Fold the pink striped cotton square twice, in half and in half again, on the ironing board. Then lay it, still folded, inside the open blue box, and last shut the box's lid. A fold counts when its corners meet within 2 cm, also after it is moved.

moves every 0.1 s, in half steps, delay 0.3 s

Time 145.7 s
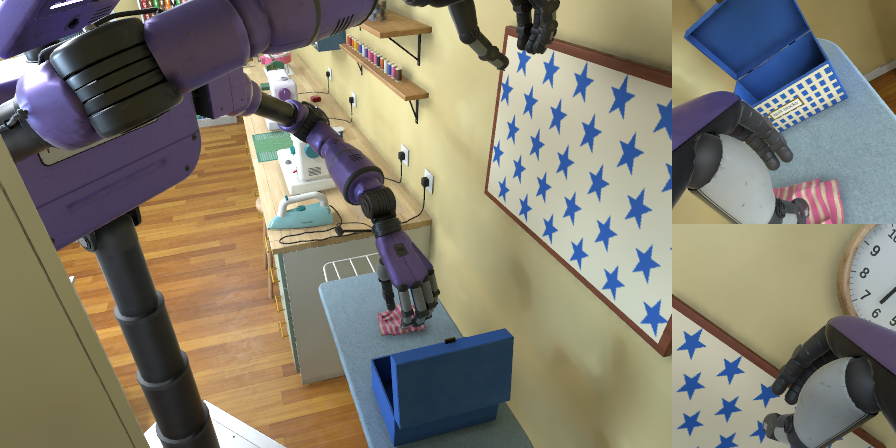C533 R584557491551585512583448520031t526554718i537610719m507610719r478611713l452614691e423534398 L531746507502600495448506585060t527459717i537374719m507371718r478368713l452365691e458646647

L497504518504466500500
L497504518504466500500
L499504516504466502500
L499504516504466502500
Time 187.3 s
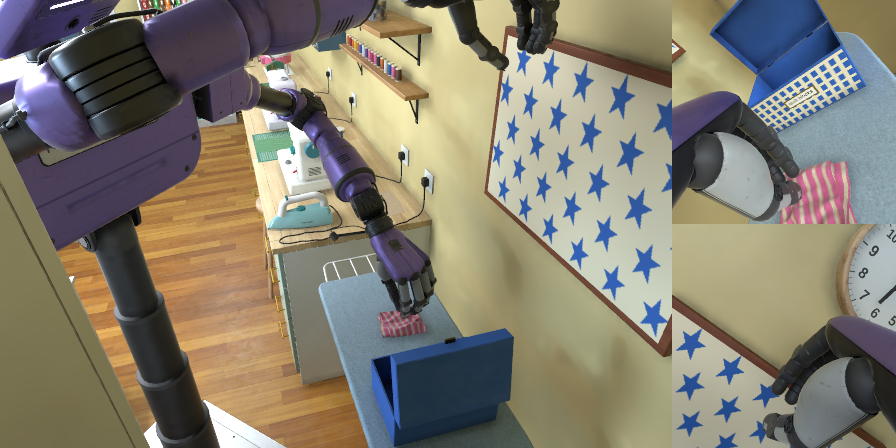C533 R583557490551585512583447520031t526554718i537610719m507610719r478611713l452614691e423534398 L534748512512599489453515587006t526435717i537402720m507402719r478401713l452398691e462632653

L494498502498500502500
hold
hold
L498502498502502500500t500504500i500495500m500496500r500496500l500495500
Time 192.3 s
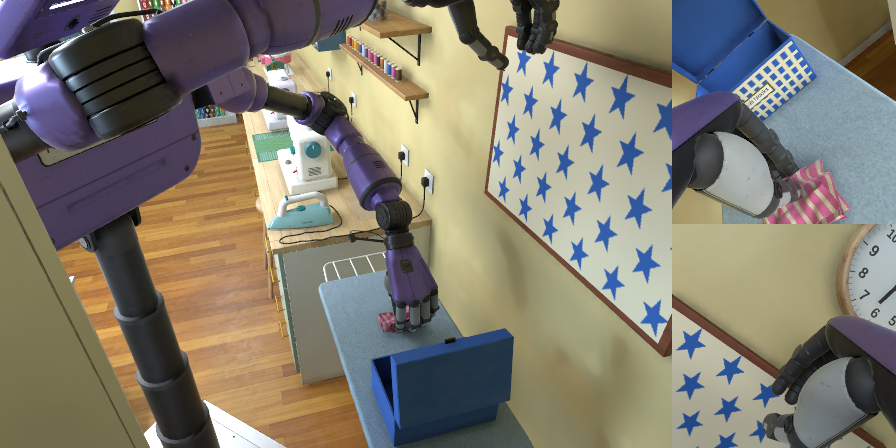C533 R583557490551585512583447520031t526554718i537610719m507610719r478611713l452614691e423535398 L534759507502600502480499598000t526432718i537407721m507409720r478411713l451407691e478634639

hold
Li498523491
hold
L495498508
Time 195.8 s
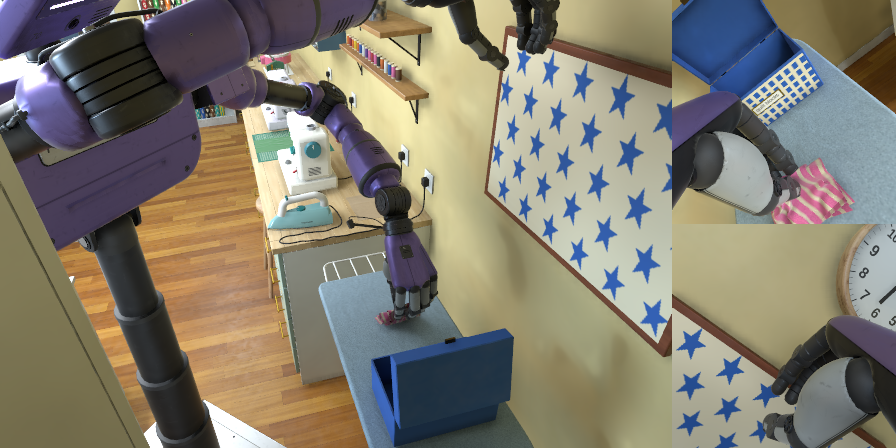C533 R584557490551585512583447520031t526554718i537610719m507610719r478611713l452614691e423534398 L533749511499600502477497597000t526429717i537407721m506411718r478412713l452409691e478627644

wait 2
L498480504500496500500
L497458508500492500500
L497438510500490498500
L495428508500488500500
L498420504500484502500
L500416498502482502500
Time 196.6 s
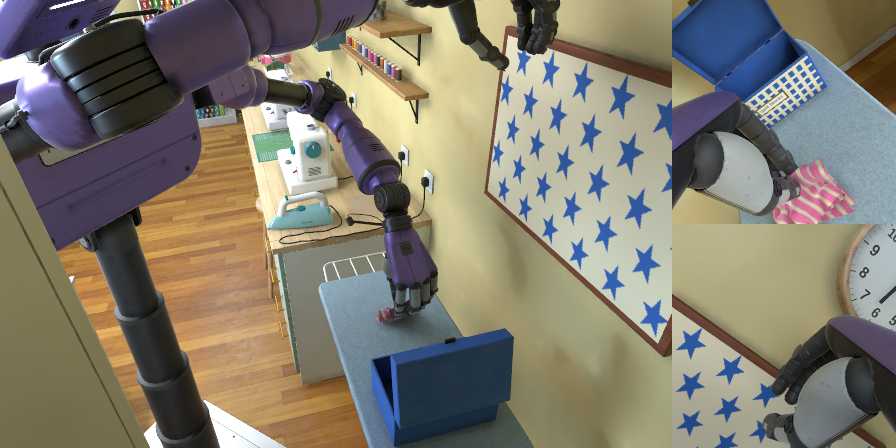C533 R584557490551585512583448520031t526554718i537610719m507610719r478611713l452614691e423535398 L533741512500600502472498596000t526429717i537407721m506411718r478412713l452409691e477621647

L501416490502480502500
L502416480502478500500
L503422466502474500500
L506432453502472500500
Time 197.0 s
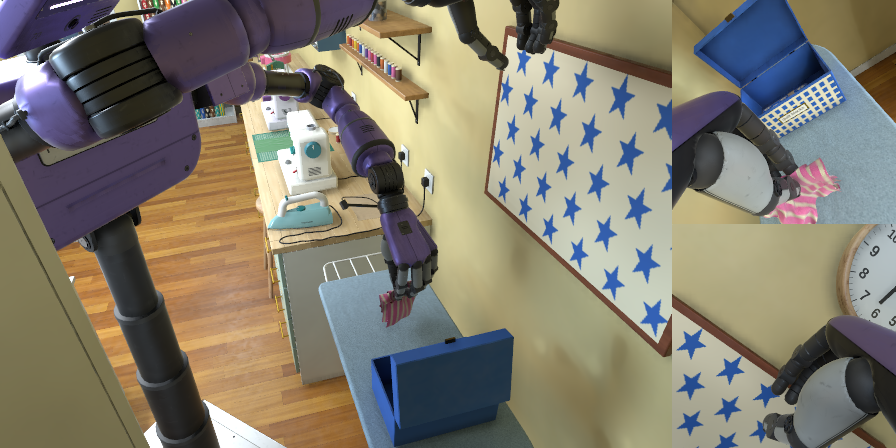C533 R584557490551585512583448520031t526554718i537610719m507610719r478611713l452614691e423534398 L533723511499600502458498591000t526429717i537407721m506411718r478412713l452409691e477612651

L509444439500472500500e537582431
L509452429500474500500
L508458421500474500500
L508464419500474500500
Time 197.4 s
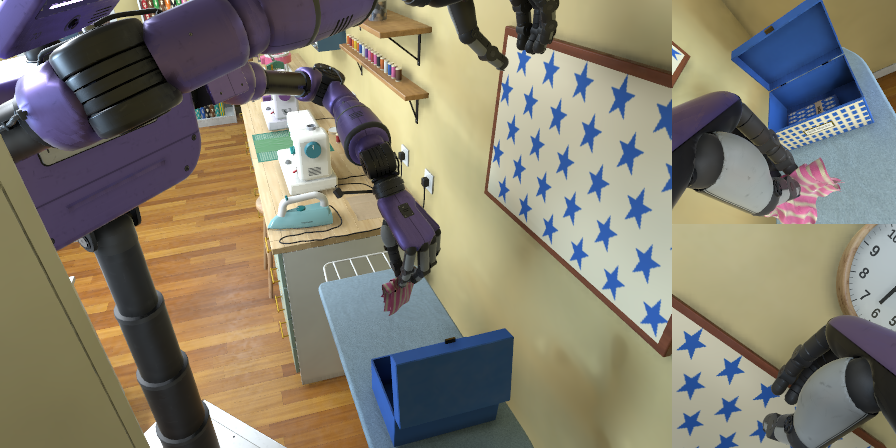C533 R583557491551585512583447520031t526554718i537610719m507610719r478611713l452614691e423535398 L535708501499600501440498580000t526429717i537407721m506411718r478412713l452409691e480618646

L508472415502476498500
L507480413502478498500
L507492411500480498500
L507500413500482498500
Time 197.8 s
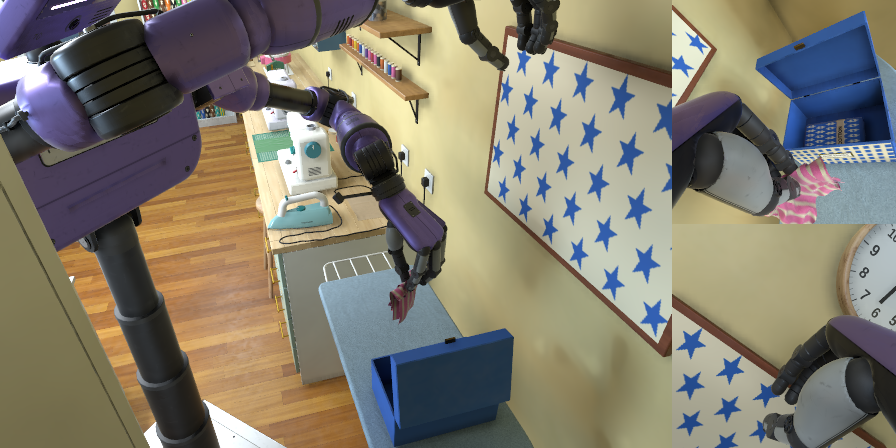C533 R584557490551585512583447520031t526554718i537610719m507610719r478611713l452614691e423535398 L537701487498600501426498567000t526429717i537407721m506411718r478412713l452409691e487636628

L506504417500484498500
L506504423500486498500
L503506432500488498500
L503504438500488496500e513524407
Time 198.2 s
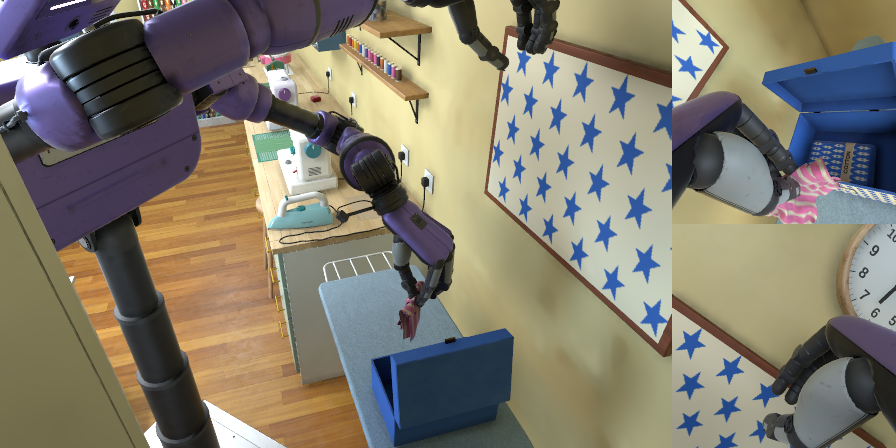C533 R584557490551585512583447520031t526554718i537610719m507610719r478611713l452614691e423535398 L540700468498600501416497554000t526429717i537407721m506411718r478412713l452409691e493650604

L502504446498490496500
L500504454498492498500
L501504464498494498500
L500502470498494498500
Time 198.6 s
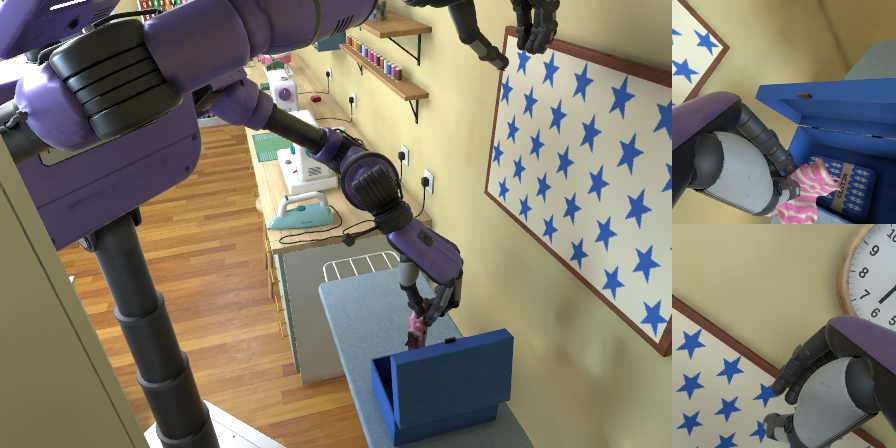C533 R584557490551585512583447520031t526554718i537610719m507610719r478611713l452614691e423534398 L541701453498600502410497544000t526429717i537407721m506411718r478412713l452409691e495655587

L497500482
L498498494500500498500
hold
hold
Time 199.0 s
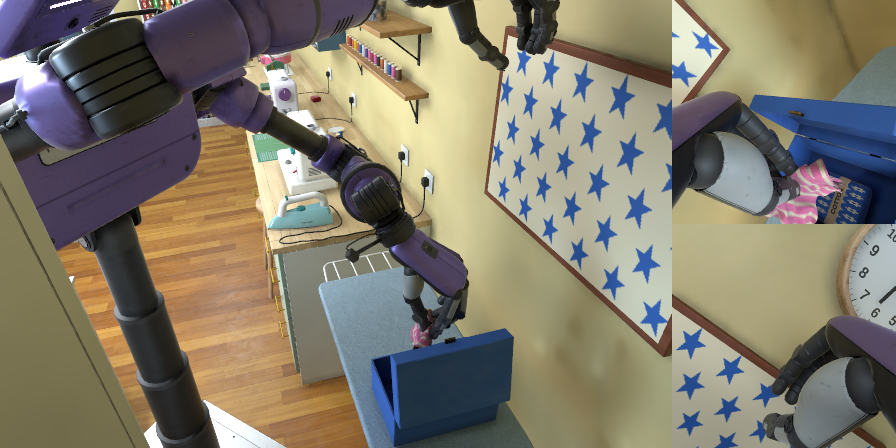C533 R584557490551585512583447520031t526554718i537610719m507610719r478611713l452614691e423534398 L542702446497600501408497539000t526429717i537407721m506411718r478412713l452409691e496657579

hold
hold
hold
hold
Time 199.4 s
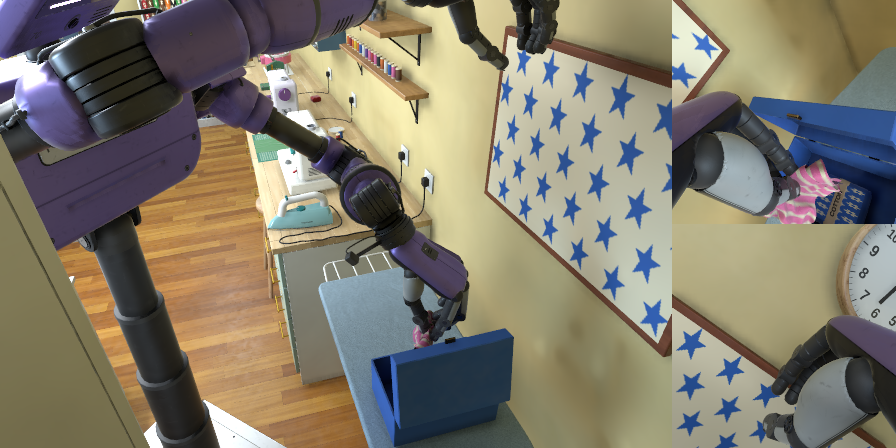C533 R583557491551585512583447520031t526554718i537610719m507610719r478611713l452614691e423534398 L542702446498600501408498540000t526429717i537407721m506411718r478412713l452409691e496657579

hold
hold
hold
hold
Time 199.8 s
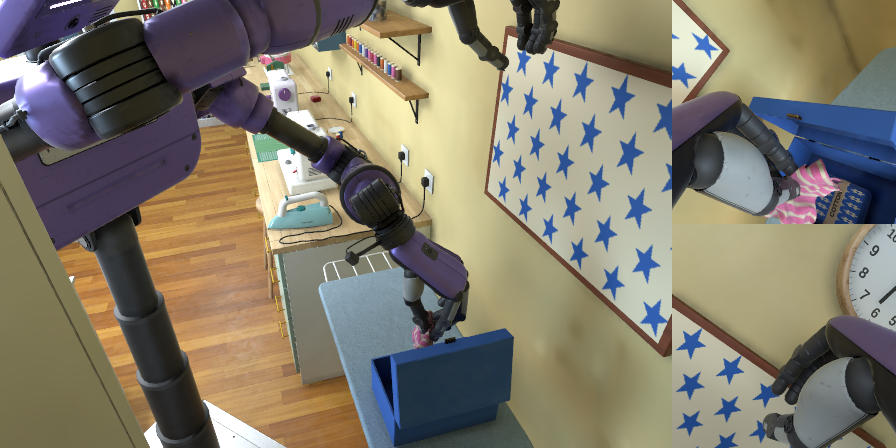C533 R584557490551585512583447520031t526554718i537610719m507610719r478611713l452614691e423534398 L542702446498600501408498540000t526429717i537407721m506411718r478412713l452409691e496657579

hold
L500512498500502500500
L504528496500504500500
L506540496500506500500
L506544496498506498500
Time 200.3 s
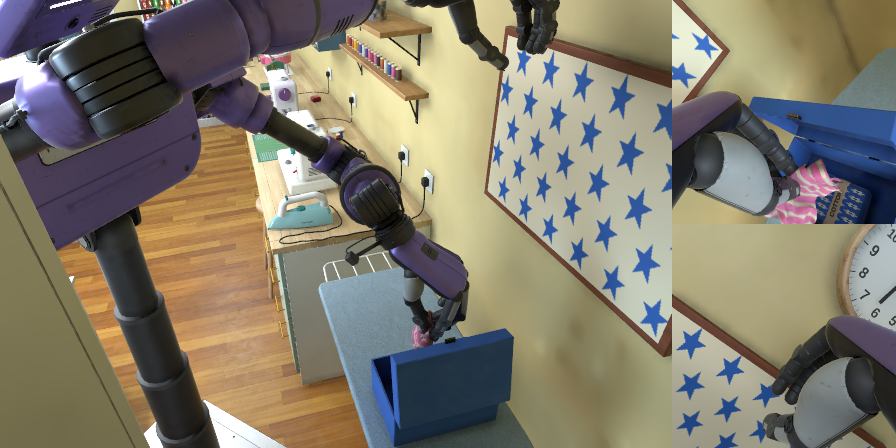C533 R583557490551585512583447520031t526554718i537610719m507610719r478611713l452614691e423534398 L543704445498600501409498541000t526429717i537407721m506411718r478412713l452409691e495658579

L500548500498508498500
L496550506498512498500
L497548508498512498500e495504508
L496548506498510498500e496506504
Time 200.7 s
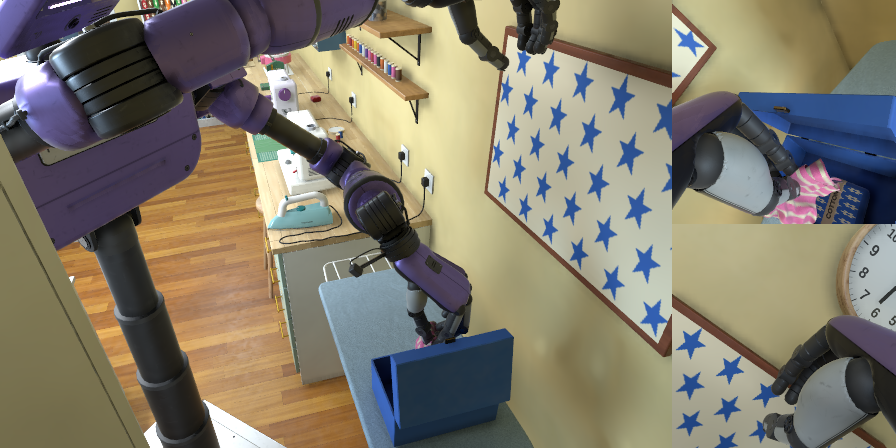C533 R584557490551585512583447520031t526554718i537610719m507610719r478611713l452614691e423534398 L544713444498600502411497545000t526429717i537407721m506411718r478412713l452409691e493660580

L498544504496506498500e492512497
L500542502e489514491
L502534500496500496500e491514487
L502528498495498492500e491514485
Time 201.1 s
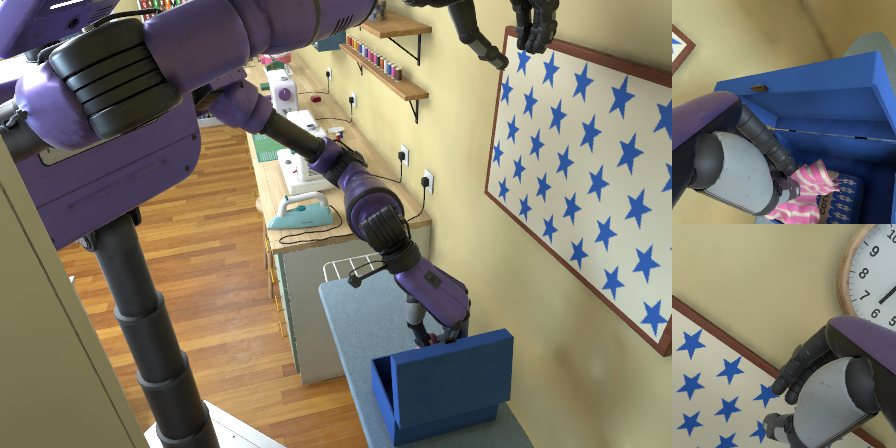C533 R584557490551585512583447520031t526554718i537610719m507610719r478611713l452614691e423535398 L544724445498600502415498552000t526429717i537407721m506411718r478412713l452409691e492661584

L504524498495498492500e491514485
L504518498496500494500
hold
L498502500
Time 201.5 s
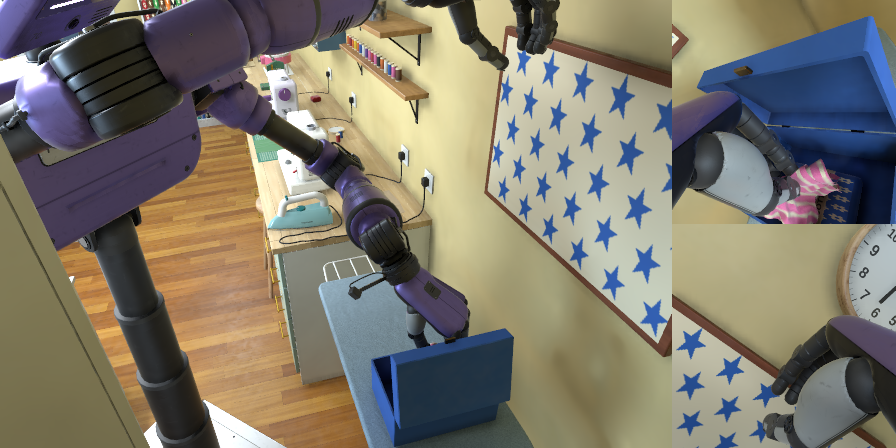C533 R583557490551585512583447520031t526554718i537610719m507610719r478611713l452614691e423534398 L546731444502600499415502552000t526429717i537407721m506411718r478412713l452409691e489663585

hold
hold
hold
hold
L498504498500496498500
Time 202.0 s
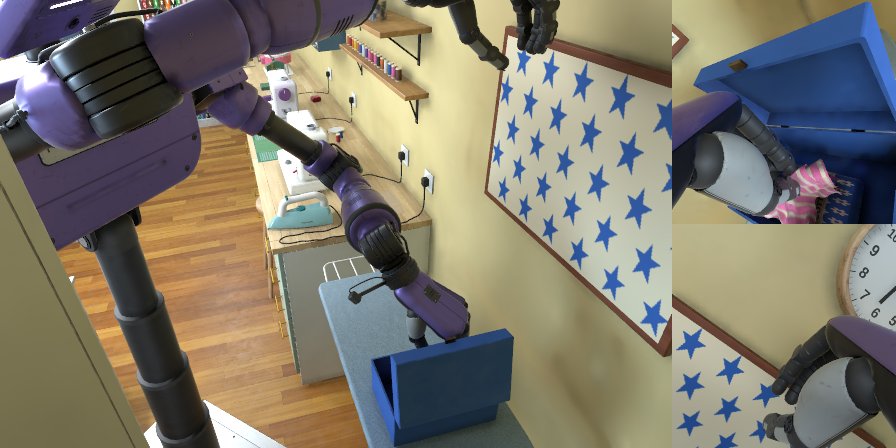C533 R584557490551585512583447520031t526554718i537610719m507610719r478611713l452614691e423534398 L546732444503600498415503552000t526429717i537407721m506411718r478412713l452409691e488664586

L500512494498494496500
L501516492498492496500
L504516494498492494500
L506516496497492492500
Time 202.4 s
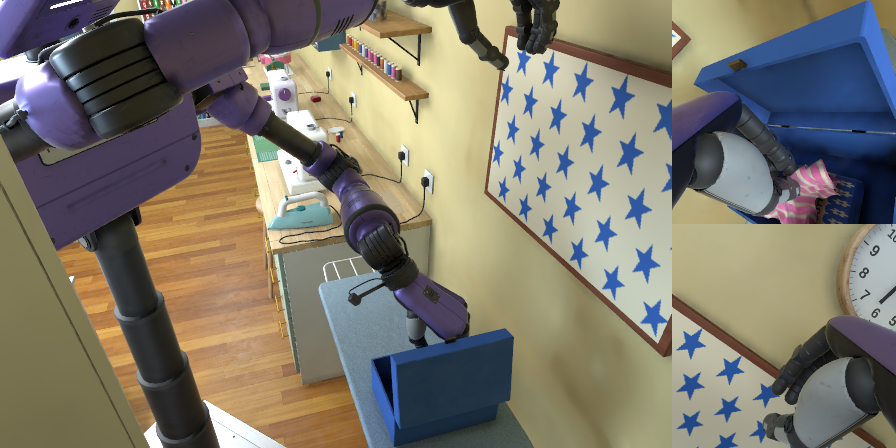C533 R584557490551585512583447520031t526554718i537610719m507610719r478611713l452614691e423534398 L547734443504600498414504550000t526429717i537407721m506411718r478412713l452409691e487665585

L506516500497492492500
L508514499498492494500
L506512500496492494500
L502506500
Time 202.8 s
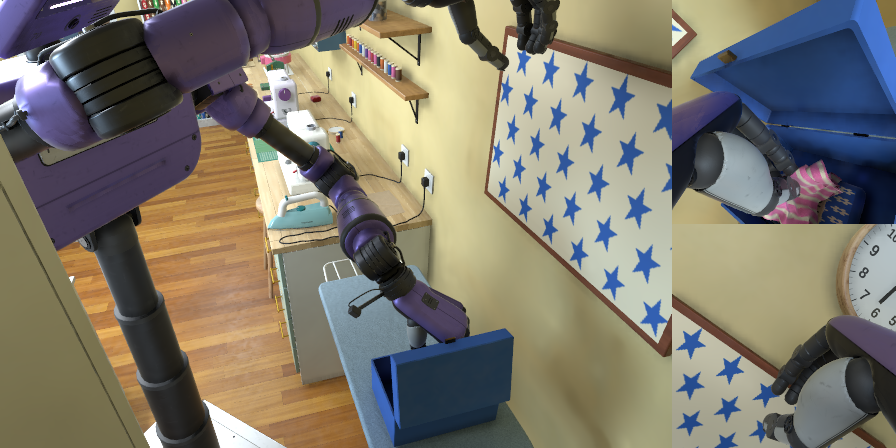C533 R584557490551585512583447520031t526554718i537610719m507610719r478611713l452614691e423534398 L549738442508600496411509544000t526429717i537407721m506411718r478412713l452409691e484669583

hold
hold
hold
L502508502500496496500
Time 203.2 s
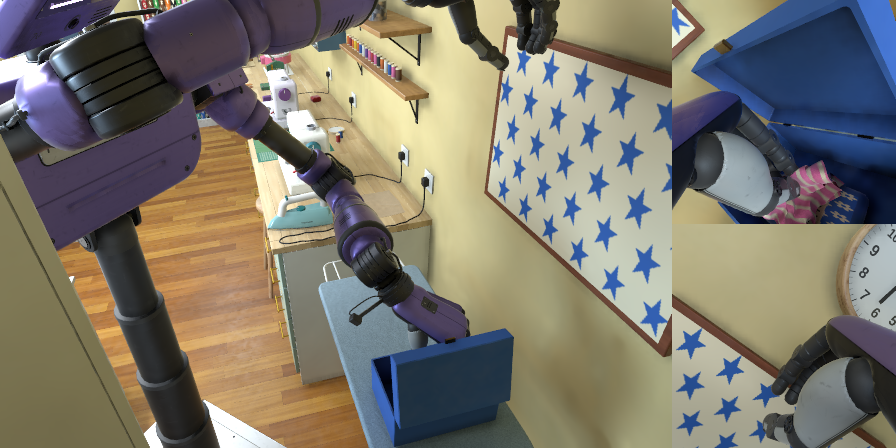C533 R584557490551585512583447520031t526554718i537610719m507610719r478611713l452614691e423534398 L550739441511599495410512541000t525429717i537407721m506411718r478412713l452409691e482671582

L506518502499494492500
L504522502499494490500
L504520500499494488500
L502520498499494490500
L500522500499494490500
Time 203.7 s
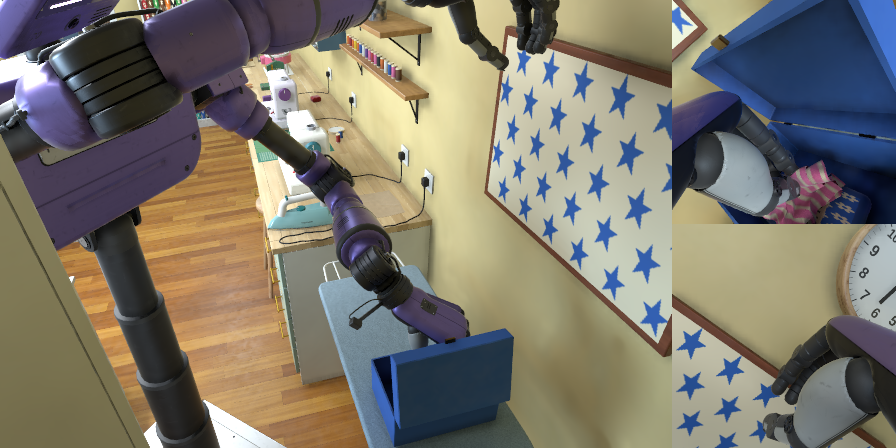C533 R584557490551585512583447520031t526554718i537610719m507610719r478611713l452614691e423534398 L552742442514599495409515538000t525429717i537407721m506411718r478412713l452409691e480673581

L502518500499496492500e496510472
L500514500499496492500e500506472
L500506500
hold
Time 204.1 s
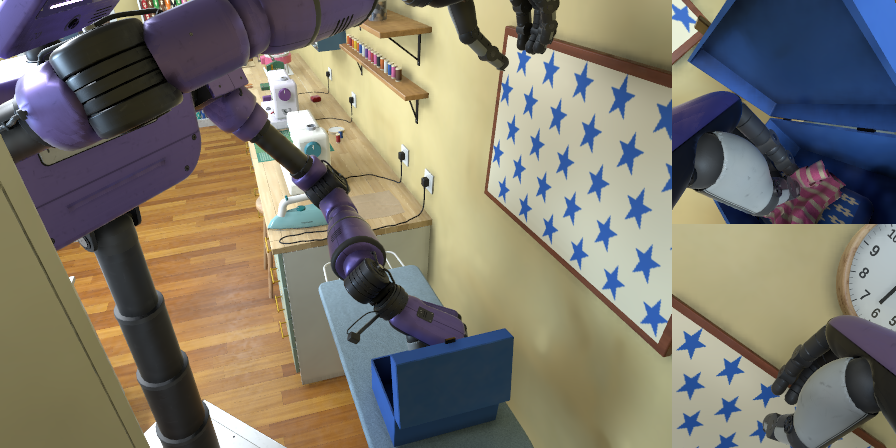C533 R583557490551585512583447520031t526554718i537610719m507610719r478611713l452614691e423534398 L553747441522597495409522534000t525429717i537407721m506411718r478412713l452409691e476676579

hold
hold
hold
hold
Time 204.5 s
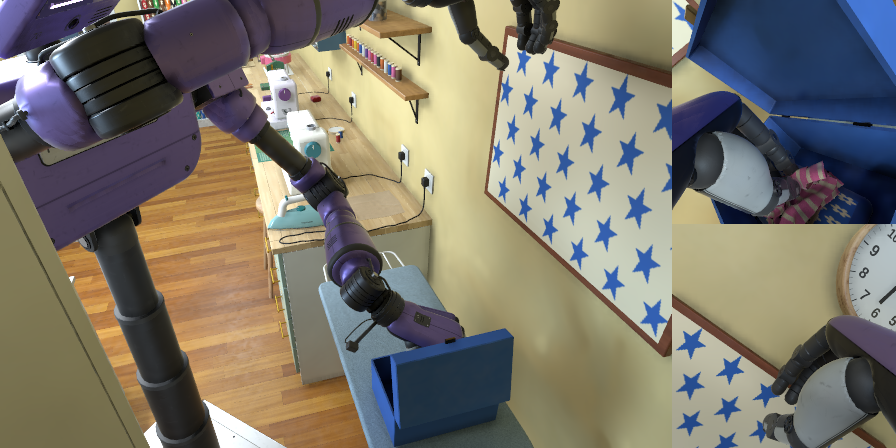C533 R583557490551585512583447520031t526554718i537610719m507610719r478611713l452614691e423534398 L554748441524597495409524533000t525429717i537407721m506411718r478412713l452409691e476677578

hold
L500498500
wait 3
L500498500t504470488i498520492m501505497r500497500l500498500
L502498500t503489495i499504497m501494499r499489500l499490501
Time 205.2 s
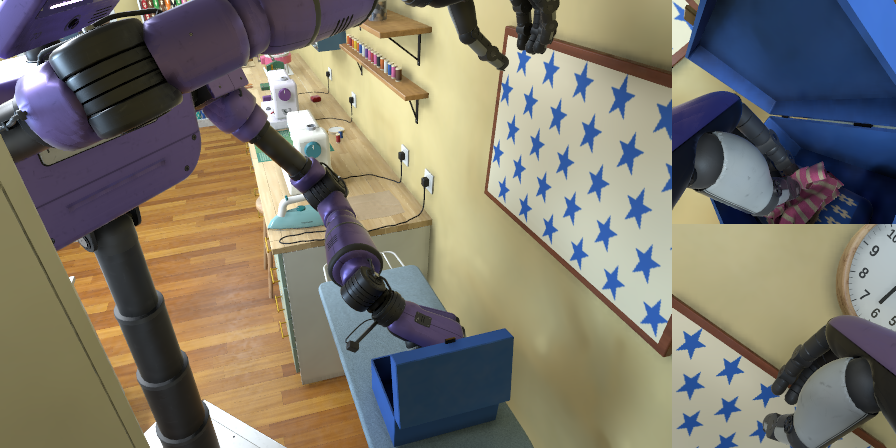C533 R584557490551585512583447520031t526554718i537610719m507610719r478611713l452614691e423534398 L554748441524597495409524533000t525429717i537407721m506411718r478412713l452409691e476677578

L504498500t501509499i500489499m501484500r499479501l500486500
L504496500t501518501i500485499m500483501r500486500l500482500
L502496500t501521502i500483499m500485502r500488500l500487500
L502496500t500511501i500492500m500493501l500492500
L502494500r500496500
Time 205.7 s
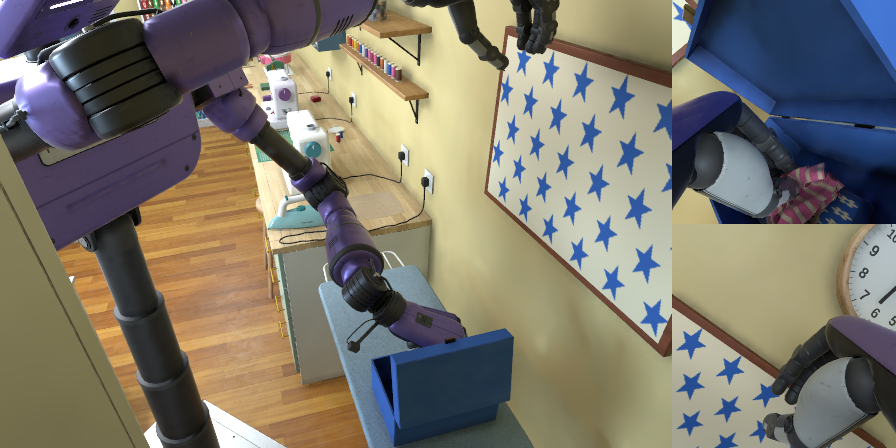C533 R584557490551585512583447520031t526554718i537610719m507610719r478611713l452614691e423534398 L555748441524597495409524533005t526431716i537401719m507400718r478397713l451397691e476677578

L502492500t500499500
L500492500i500501500
L498488500
L498478502500500502500
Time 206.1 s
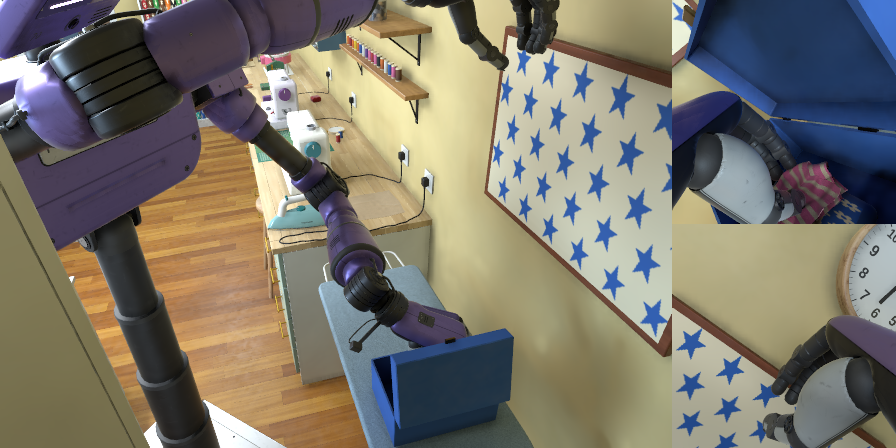C533 R583557490551585512583447520031t526554718i537610719m507610719r478611713l452614691e423534398 L556748440524597495409524533032t527447717i537389719m507390719r478389713l451386691e477676577

L498466502498500506500
L498454504499502510500
L498448504499502512500
L498444506497502512500e533472491
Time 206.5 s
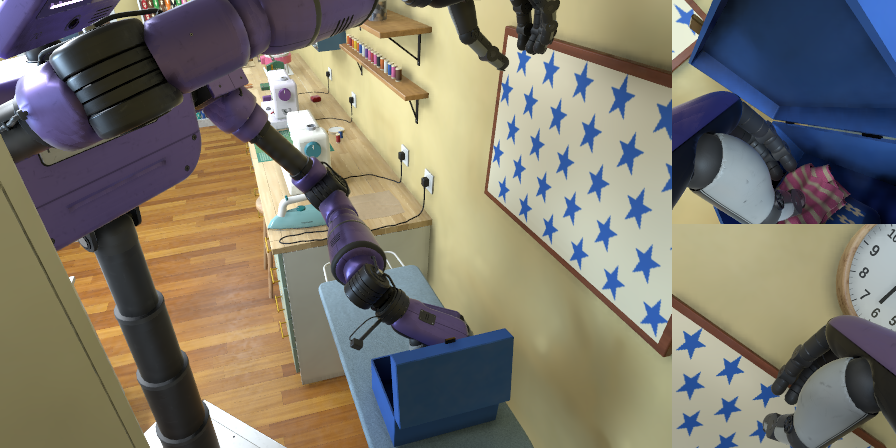C533 R584557490551585512583447520031t526554718i537610719m507610719r478611713l452614691e423534398 L556744440523597495408523533031t527447717i537390719m507390719r478389713l452386691e478675578

L499446508497504514500
L499454508499504512500
L497462508499504510500
L496478506498502506500
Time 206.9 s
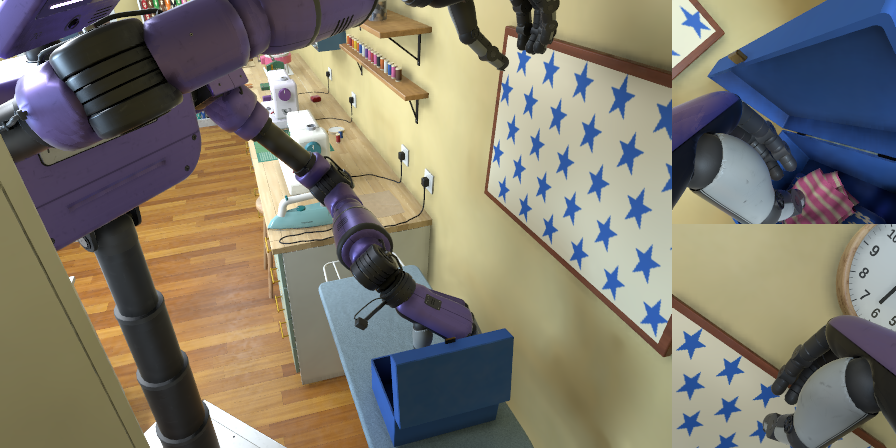C533 R584557490551585512583447520031t526554718i537610719m507610719r478611713l452614691e423534398 L556733441515599493407516534030t527446717i537390719m507390719r478389713l451386691e483670581

L498492502
hold
hold
Lm500507501
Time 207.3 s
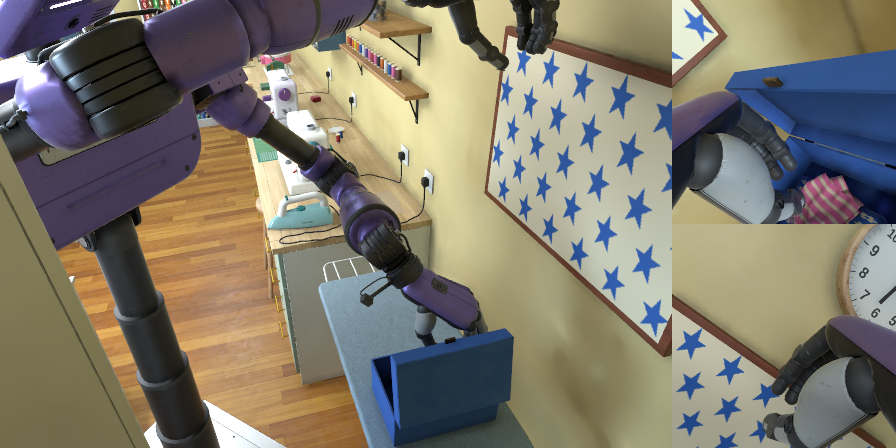C533 R584557490551585512583447520031t526554718i537610719m507610719r478611713l452614691e423534398 L555727442508599491407511536030t527446717i537390719m507390719r478389713l451386691e485668583

Lm500514494
Lm500514494
Lm501514493
Lm501513493
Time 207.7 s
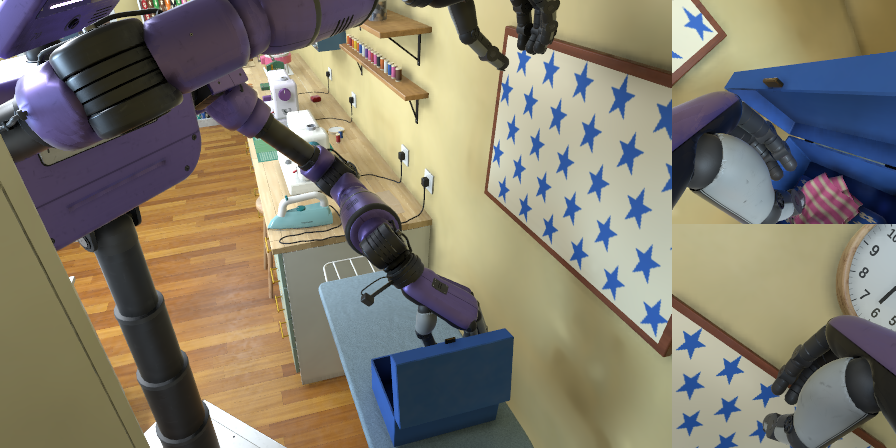C533 R584557490551585512583447520031t526554718i537610719m507610719r478611713l452614691e423534398 L555727442508599491407511536028t527446717i537390719m507394720r478389713l451386691e485668582

Lm501513492
Lm501512492
Lm501512491
Lm500510492
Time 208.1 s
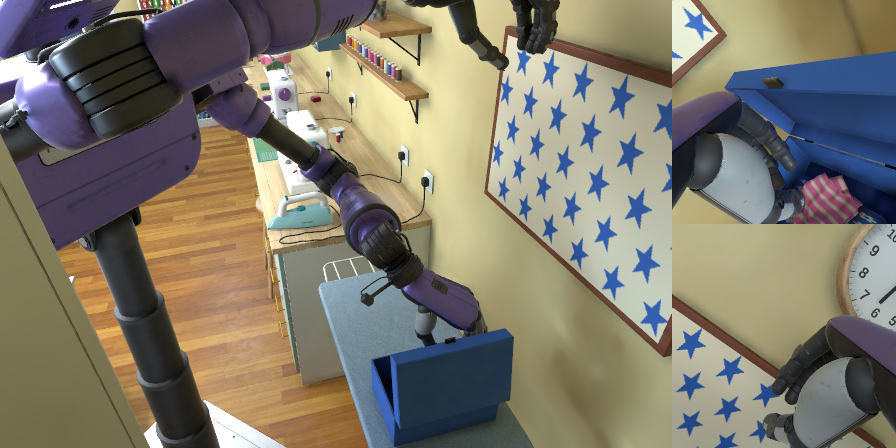C533 R584557490551585512583447520031t526554718i537610719m507610719r478611713l452614691e423534398 L555727442508599491407511536019t527446717i537390719m508413709r478389713l451386691e485668582

Lm499507493
Lm499504494
Lm500502495
L494500502500500502500m500502495
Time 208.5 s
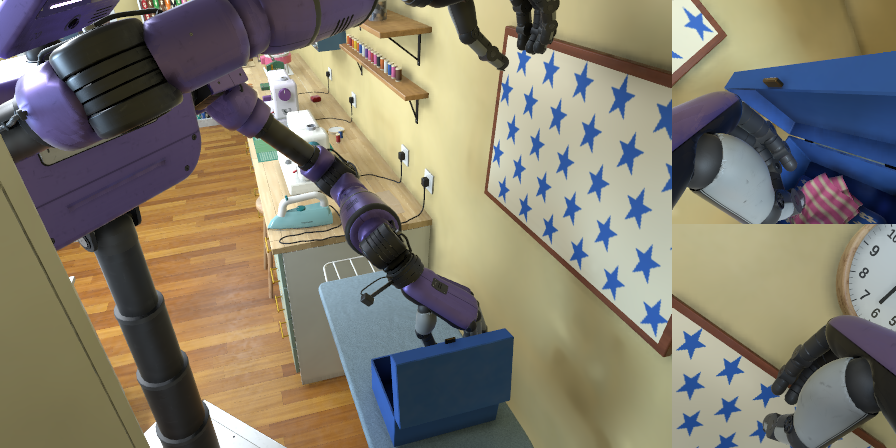C533 R584557490551585512583447520031t526554718i537610719m507610719r478611713l452614691e423534398 L555727442508599491407511536011t527446717i537390719m509427698r478389713l451386691e485668582

L484508501503498508500m500502495
L470518500503498514500m501502496
L460526497504496520500
L456528497504496522500m501500499
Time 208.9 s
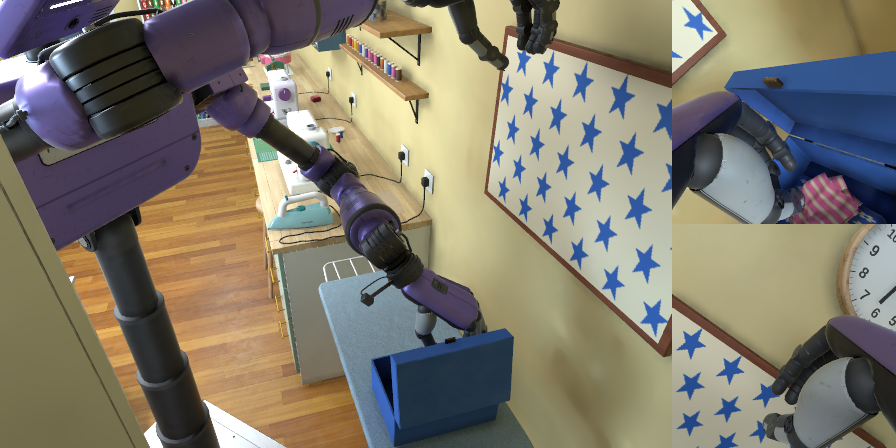C533 R584557490551585512583447520031t526554718i537610719m507610719r478611713l452614691e423534398 L554728442507599492407509536009t527446717i537390719m508431691r478389713l451386691e485668582

L454532500504496522500
L458536499504496520500
L468542498503498514500e501508464
L484544497501498508500e500506470
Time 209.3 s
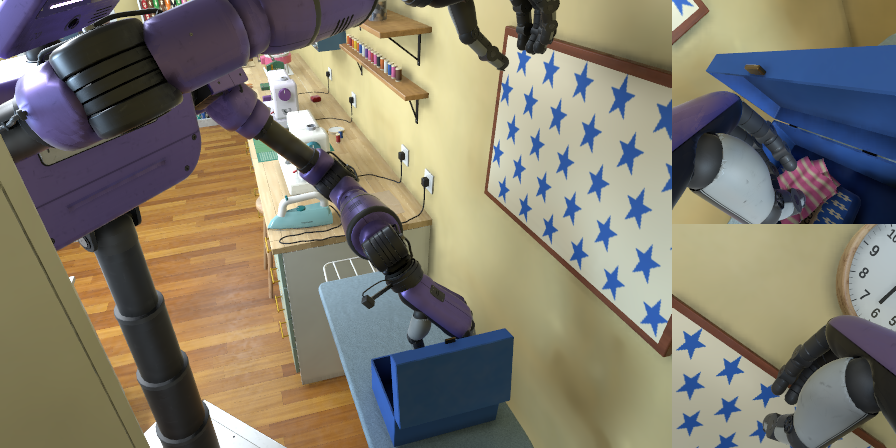C533 R584557490551585512583447520031t526554718i537610719m507610719r478611713l452614691e423534398 L544735442490599494406492533009t527446717i537390719m509432688r478389713l451386691e484670578

L494540498
L498534500500500500500
L498526500
L498518500
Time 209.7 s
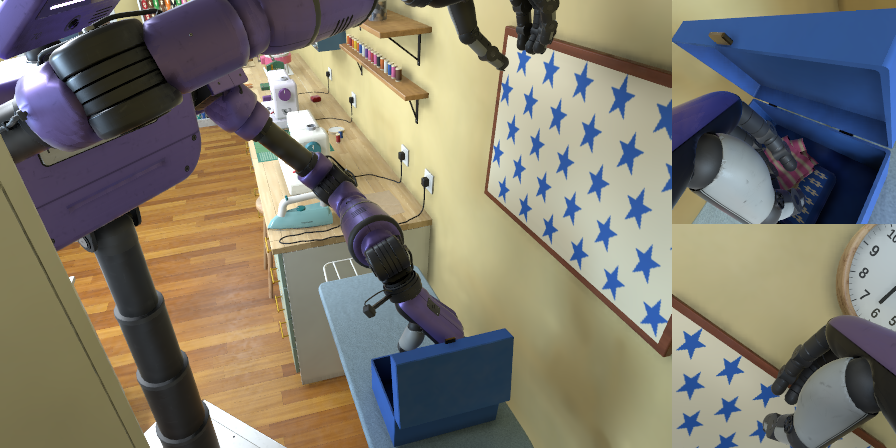C533 R584557490551585512583447520031t526554718i537610719m507610719r478611713l452614691e423534398 L539744441482598495406484531009t527446717i537390719m509432688r478389713l451386691e483672576

L498508500
hold
hold
hold
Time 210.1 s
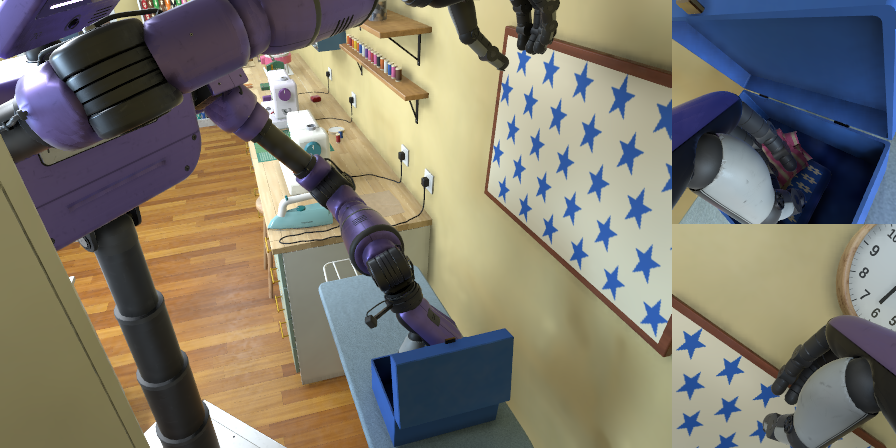C533 R584557490551585512583447520031t526554718i537610719m507610719r478611713l452614691e423534398 L539750441482598495406484531009t527446717i537390719m509432688r478389713l451386691e481673575

L498500502
L498502502
hold
hold
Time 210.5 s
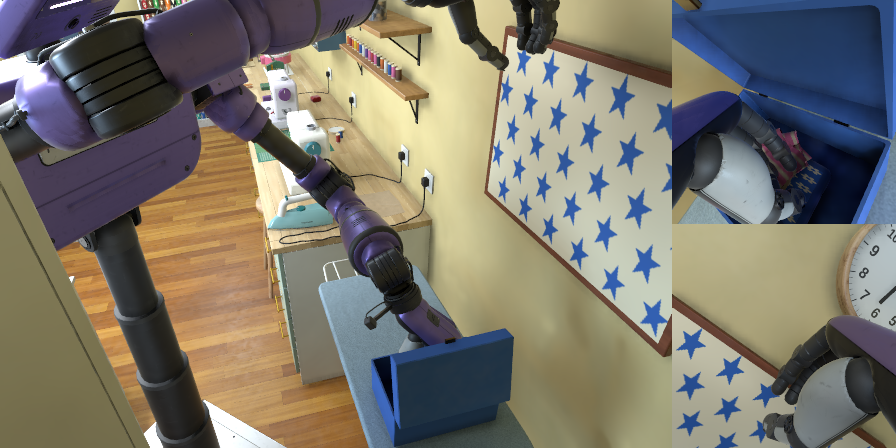C533 R584557490551585512583447520031t526554718i537610719m507610719r478611713l452614691e423534398 L539750441482598495406484531009t527446717i537390719m509432688r478389713l451386691e481673575

hold
L498500502
L498502502
hold
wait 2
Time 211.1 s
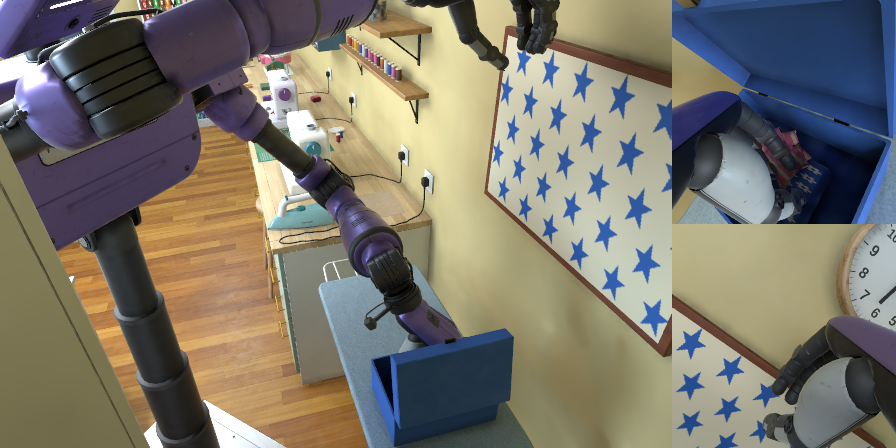C533 R583557490551585512583447520031t526554718i537610719m507610719r478611713l452614691e423534398 L539750441482598495406484531009t527446717i537390719m509432688r478389713l451386691e481673575

L498500500
L498502500
hold
hold
L498502502498506500500
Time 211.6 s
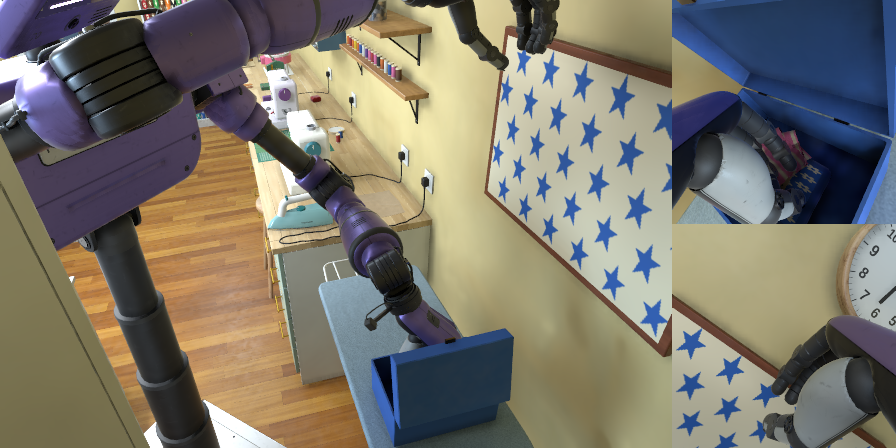C533 R583557490551585512583447520031t526554718i537610719m507610719r478611713l452614691e423534398 L539751441482598495406484531009t527446717i537391719m509432688r478389713l451386691e481674575

L498502502498512500500
L500500504500516500500
L502500504500520500500
L502500502500522502500
L502500502500524502500
